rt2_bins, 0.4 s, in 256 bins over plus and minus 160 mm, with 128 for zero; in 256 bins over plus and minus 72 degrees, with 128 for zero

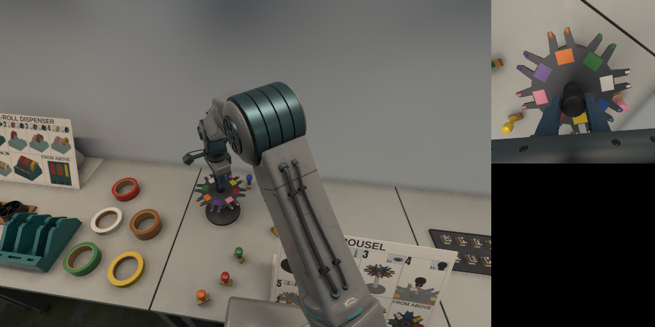R 521 314 184, 0 0 -100, 80 60 0, 30. Base. Camera 4 159 813, 70 8 -71, 12 -99 0

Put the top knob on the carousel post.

0 128 127 128 128 128 45 255 128 128 128
